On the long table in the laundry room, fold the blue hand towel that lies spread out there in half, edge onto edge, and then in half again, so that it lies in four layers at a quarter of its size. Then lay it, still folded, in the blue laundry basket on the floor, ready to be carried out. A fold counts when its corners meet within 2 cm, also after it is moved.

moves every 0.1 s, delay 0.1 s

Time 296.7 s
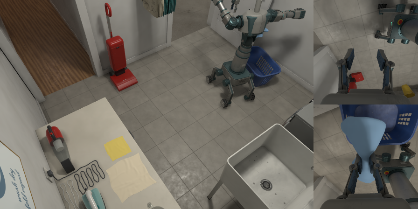C552 R821906854500600500531500405015e876823803 L715843856501600500531500405055e644782817

R515543491e498496513
R515543491e496498518
R514544491
R514544492
R514543492
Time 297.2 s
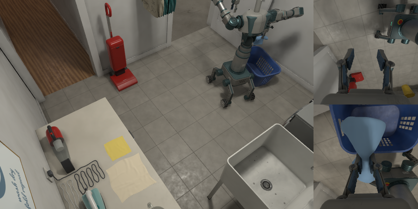C552 R829931850500600500531500405015e874822810 L715843856501600500531500405055e644782817

R513539492
R511533493
R506519495
hold
hold
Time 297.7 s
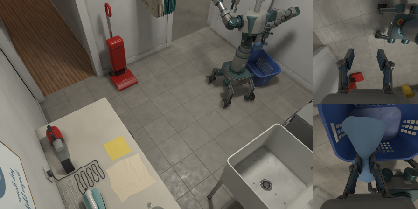C552 R835948847500600500531500405015e870827820 L715843856500600500531500405055e644782817

hold
hold
hold
R500499499e500503499 L500500499
R500503499e500507499 L499504499e499518507
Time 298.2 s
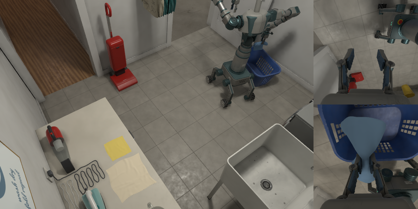C552 R835948848500600500531500405015e870827820 L715843856501600500531500405055e644782817

R501509498499501500500e500513500 L499510499e496533512
R500514498e500518501 L498517500499500500500e496541514
R500519498e500522501 L499521500e497544515
R500523498e499526503 L500525499e497547515
R500527498e498528506 L500528498500500500500e497549515
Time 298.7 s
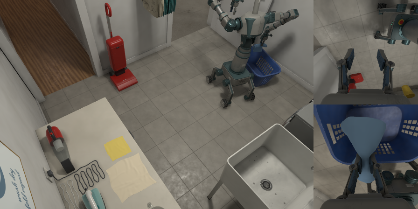C552 R835957847500600499531499405015e870834819 L715852856501600499531499405055e642798822

R500527498500501500500e497528506 L499528499e498547514
R499522499e498524505 L499523499e499538512
R500518498e499521505 L500519498e500533511
R500518499e499521505 L500519498500500500500e500533511
R500521499e498523506 L499522499e500537512
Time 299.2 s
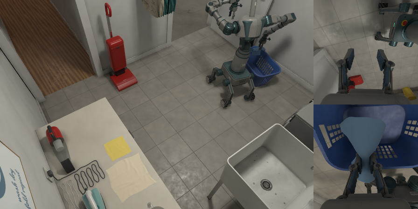C552 R835970846500600499531499405015e870847822 L715866856501600499531499405055e640821828

R500520499499501499500e498522506 L499520499499500500500e500535512
R499520499e498522506 L500521498e501535512
R499520499e498521506 L500520498e501533511
R500517499e499518505 L500518499e501530510
R500515500e499517505 L500516499e501528510
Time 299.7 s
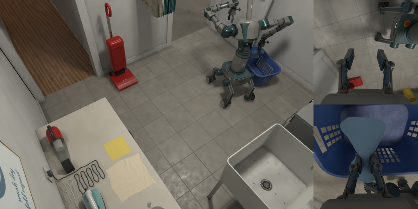C552 R835982846501600498531498405015e869858824 L715878856501600498531498405055e639839834

R500517499e498518506 L499517498e501530511
R499519500e498520507 L499519499e501533511
R499518501501502500500e498519507 L500517499501500500500e502533511
R499516501e498517507 L500515498e503531511
R499512501501501500500e498514507 L500511498e504528511
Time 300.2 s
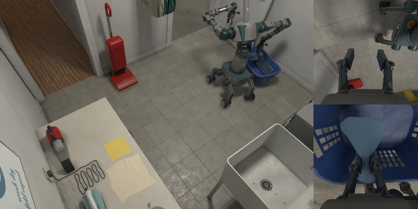C552 R835992847501600499530499405015e868867827 L715888856501600499531499405055e640855839

R499507502e499509506 L500507498e504522509
R499501502501501501500 L500501498501500500500e504512505
L500497498e503505502
hold
hold
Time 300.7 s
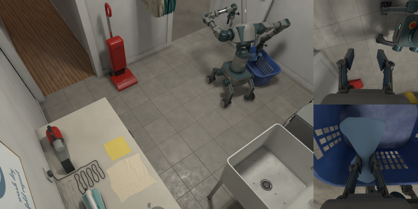C552 R835995848500600500531500405015e868869830 L715890855501600500531500405055e641863843

hold
hold
hold
hold
R500515499
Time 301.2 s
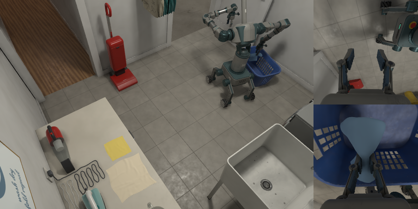C552 R835995848500600500531500405015e868870829 L715890856501600500531500405055e641863843

R500532499
R500541499
R500540499
R500540499501501499500
R500540499
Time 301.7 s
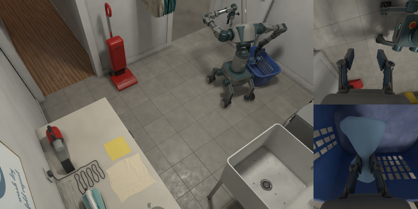C552 R835999848500600500531500405015e866885830 L715890856501600500531500405055e641863843

R500539499
R500539499
R500539499
R500539498
R502538493e479534500
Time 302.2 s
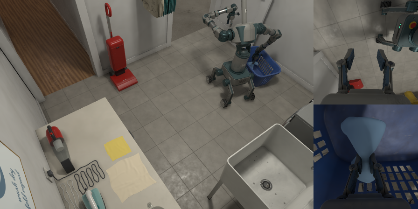C552 R835999847500600500531500405015e859905828 L715890856501600500531500405055e641863843

R504537487
R507533481
R508529474
R509527471
R509525471
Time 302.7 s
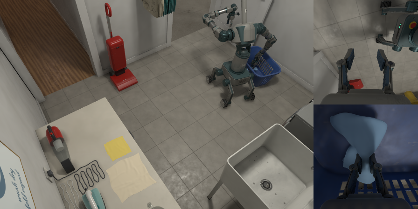C552 R838999838500600500531500405015e849921825 L715890856501600500531500405055e641863843

R508520475500500499500
R506515481
R503507489
hold
hold
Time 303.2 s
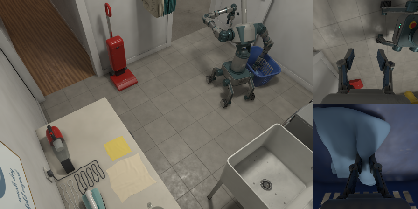C552 R841999829500600500532500405015e841931820 L715890856501600500531500405055e641863843

R499497499
hold
hold
R499497498
R498496498
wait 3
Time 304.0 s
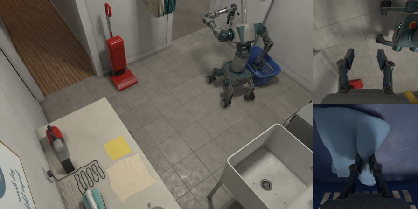C552 R841999828501600500532500405015e842930819 L715891856501600500531500405055e641863843

R501498496500501500516
R502498492500501500535
R502499489
R502499488500501500537
R502500488
R502499489
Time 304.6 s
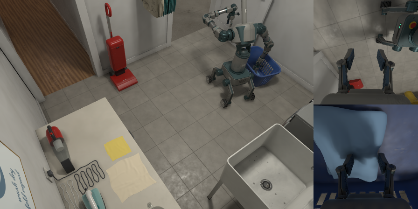C552 R842999825500600500531500405068e842931817 L715891856501600500531500405055e641863843

R501488492
R500472497
R500457502
R498450506
R496447510
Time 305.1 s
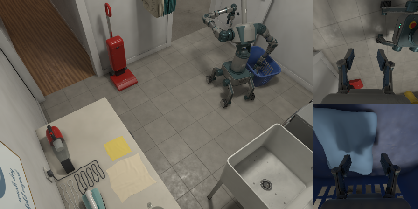C552 R843999822501600500530500405070e852922811 L715890856501600500531500405055e641863843

R495447512
R494447513
R493448513
R490448513
R486449512
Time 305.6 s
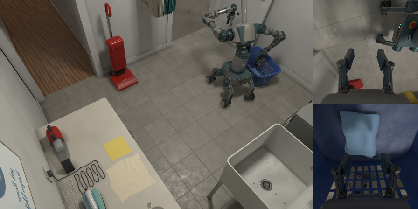C552 R841999829501600500530500405070e865899815 L715891856501600500531500405055e641863843

R482450509
R479450507
R477451507
R477452506
R478456505
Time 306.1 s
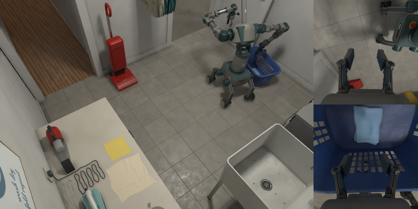C552 R831999834501600500531500405070e868877827 L715891856501600500531500405055e641863843

R481463504
R489477502
hold
R500498498
hold
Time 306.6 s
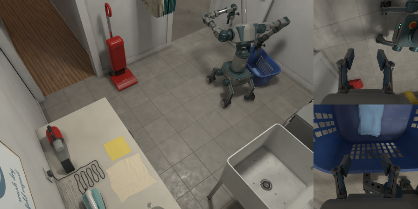C552 R823988837501600500531500405070e866866834 L715891856501600500531500405055e641863843

R501501498500500500460
R505517496500500500460
R510535493500500500472
R513546490
R514549489500500500522
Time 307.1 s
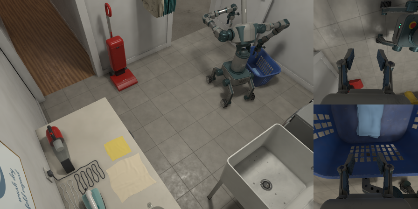C552 R825996835500600500531500405043e868874829 L715891856501600500531500405055e641863843

R514550489e497545478
R512550490501500500520
R510550492
R509550491
R506551492
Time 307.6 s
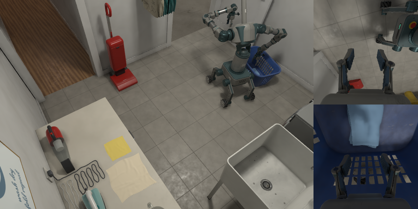C552 R832999830500600500531500405070e866898817 L715891856501600500531500405055e641864843

R504551494
R503545495
R502536497
R501520498
hold
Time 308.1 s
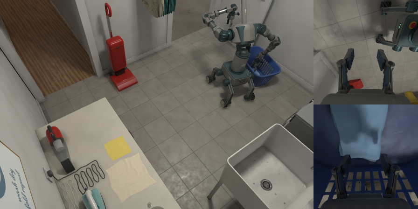C552 R834999828500600500531500405070e855919811 L715890856501600500531500405055e641863843

hold
R501497499500500500500
hold
hold
hold
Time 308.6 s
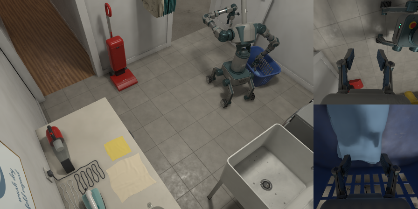C552 R835999827500600500531500405070e854921811 L715891856501600500531500405055e641863843

hold
R500499500
R501499500
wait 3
R502503499
R506513498
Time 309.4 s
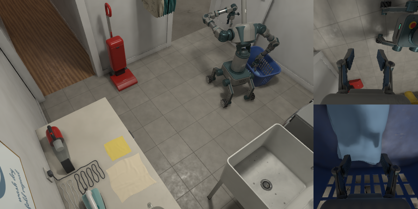C552 R835999827500600500531500405070e853921811 L715891856501600500531500405055e641863843

R509521497
R509525497
R508525498
R505523499
R502514500
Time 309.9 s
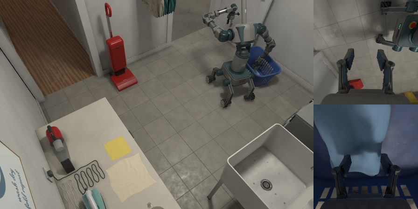C552 R839999826499600500531500405070e844930814 L715891856501600500531500405055e641863843

R500502501
hold
R500498499
R499499500500500500492
R498499503
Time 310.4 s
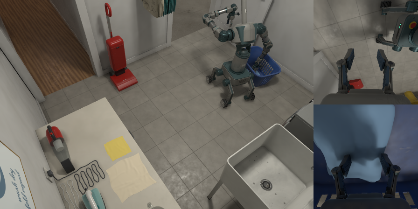C552 R840999826500600500531500405070e840933817 L715890856501600500531500405055e641863843

R497499505500500499490
R496499505500500499490
R497499505500500500490
R497499506500500500490
R496499506500500500490 L500499499
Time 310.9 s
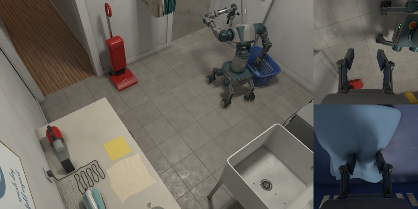C552 R839999829500600500531500405048e838934819 L715890855501600500531500405055e641863843

R496498505500500500490
R496499506500500500490
R496499505499500500490
R495498506500500500490
R495499506500500500490
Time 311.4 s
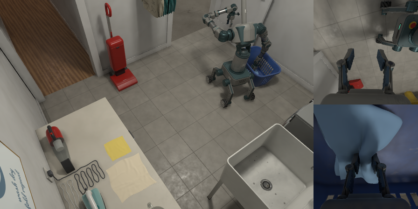C552 R839999832500600500531500405025e837934822 L715891855501600500531500405055e641864843

R495499505500500500490
R496499503500500500490
R497499500500500500490
R497499499500500500491
R497499499500500500491
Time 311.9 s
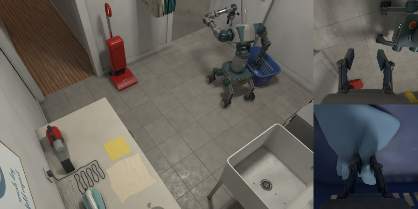C552 R838999835500600500531500405017e837934824 L715891855501600500531500405055e641864843

hold
hold
hold
R496497504
R494495508
R493495512
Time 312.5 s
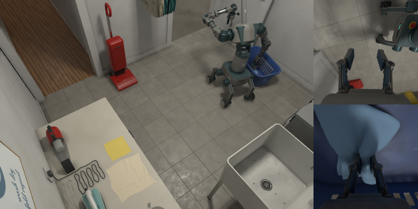C552 R837999836500600500531500405017e837934824 L715891855501600500531500405055e641864843

R493496513
R494497513
R494498512
R496498507
hold
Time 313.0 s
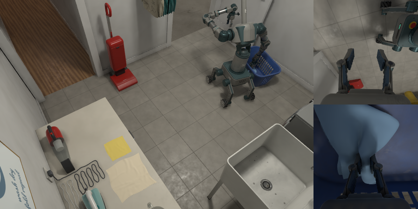C552 R835999843500600500531500405017e835933827 L715891856501600500531500405055e641863843

hold
R499495499
R499487501499500499500
R498477503e518482507
R498471504
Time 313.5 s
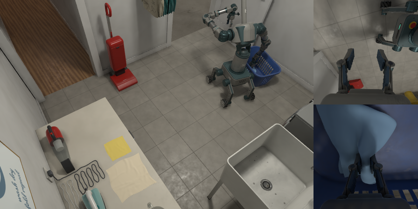C552 R835999844500600500531500405017e837932828 L715891856501600500531500405055e641864843

R498469503
R498469502
R498469504
R498469503
R498469503
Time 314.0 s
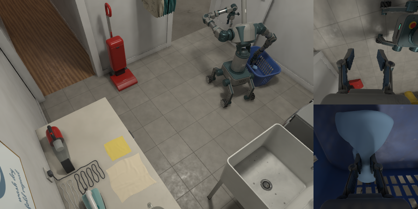C552 R834999846501600500531500405017e850919829 L715891856501600500531500405055e641863843

R499471502
R499476501
R499485500
hold
hold
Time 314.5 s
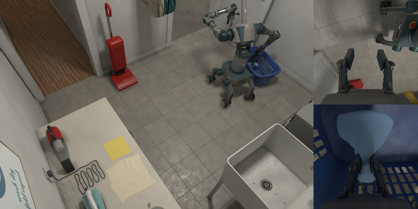C552 R833999847500600500531499405017e857908829 L715891856501600500531500405055e641863843

hold
hold
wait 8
R500498498495500498500
R501498497490500496500
R501498497487500496500
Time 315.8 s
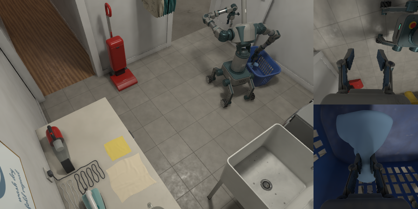C552 R834999847501600497531497405017e856908830 L715891855501600500531500405055e641863843

R501498496486500496500
R500498496485500495500
R500498496484500495500
R501497496484500495500
R501497496484500495500
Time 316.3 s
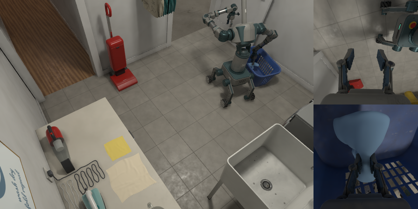C552 R834999846509596473529472409017e851912836 L715891856501600500531500405055e641863843

R501497496485500494500
R501498497485500495500
R501498497487500495500
R500497498490500496500
hold
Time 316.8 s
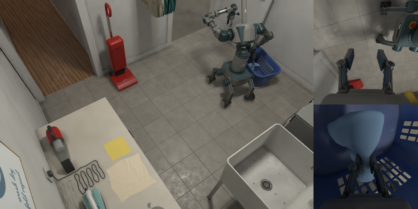C552 R835999844516585450526447419017e843919840 L715891856501600500531500405055e641863843

R500498499497500499500
hold
hold
hold
hold
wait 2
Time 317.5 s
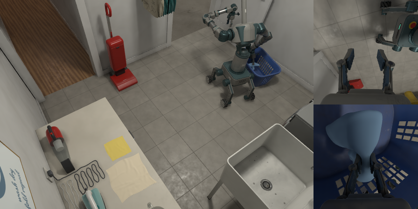C552 R835999844517582446525443422017e841921841 L715891856501600500531500405055e641863843

R500497499498500499500
hold
hold
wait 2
R501497500502499496500
R502496501504499492500
